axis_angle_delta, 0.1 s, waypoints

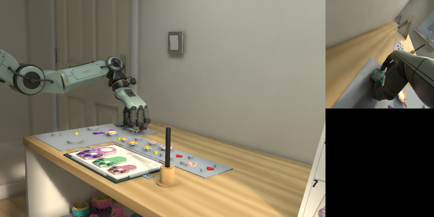R 705 -346 811, 0 0 -100, -29 -96 0, 24, tips 22 26 129, 22 86 130, 8 53 90, -14 49 79. Camera -414 -1090 1140, 86 48 -18, 49 -87 3

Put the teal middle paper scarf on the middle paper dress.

position: -0.1 0.0 0.1; gripper: 0.9; thumb: 0.0 0.2 -0.1; index: 0.0 -0.3 -0.1; middle: 0.0 0.0 -0.2; ring: 0.0 0.0 -0.1
